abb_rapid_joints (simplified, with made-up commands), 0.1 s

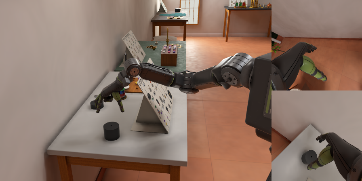R joints -25 58 51 100 48 -79 21, 335 -647 170, 1 -1 -100, 77 -63 2, 95, tips 14 -8 124, 24 102 125, 6 101 125, -10 41 66, -21 39 59. L joints 87 30 -36 89 51 -114 33, 549 215 436, 0 0 -100, -100 0 0, 96, tips 15 12 123, 21 -106 124, 4 -106 125, -13 -107 122, -28 -104 102. Torso joints 424. Base. Camera 838 271 708, -53 -75 -40, -81 59 -3
T_ROB_R: MoveAbsJ [-24.6,57.5,50.6,100.2,48.3,-78.7,21.2], v10, fine, tool0;
T_ROB_R: g_MoveTo 94.6;
T_ROB_R: Set_thumb [14.4,-7.8,124.1];
T_ROB_R: Set_index [24.0,102.2,125.3];
T_ROB_R: Set_middle [6.1,101.3,125.0];
T_ROB_R: Set_ring [-9.8,40.6,65.9];
T_ROB_R: Set_little [-21.0,39.3,59.4];
T_ROB_L: MoveAbsJ [86.7,30.1,-36.2,88.7,51.4,-114.4,33.3], v10, fine, tool0;
T_ROB_L: g_MoveTo 96.0;
T_ROB_L: Set_thumb [15.0,12.0,123.1];
T_ROB_L: Set_index [21.1,-105.6,124.2];
T_ROB_L: Set_middle [4.0,-106.2,125.3];
T_ROB_L: Set_ring [-12.6,-106.9,121.5];
T_ROB_L: Set_little [-28.1,-104.4,102.2];
Set_torso [423.6];
Set_base [0.0,0.0,0.0];

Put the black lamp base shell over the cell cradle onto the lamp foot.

T_ROB_R: MoveAbsJ [-23.6,56.5,47.3,100.1,41.4,-79.3,30.7], v150, fine, tool0;
T_ROB_R: Set_thumb [14.5,-7.8,124.2];
T_ROB_R: Set_middle [6.0,101.5,125.0];
T_ROB_R: Set_ring [-9.8,40.5,66.0];
T_ROB_R: Set_little [-20.7,39.3,59.4];
Set_base [0.1,0.1,0.0];
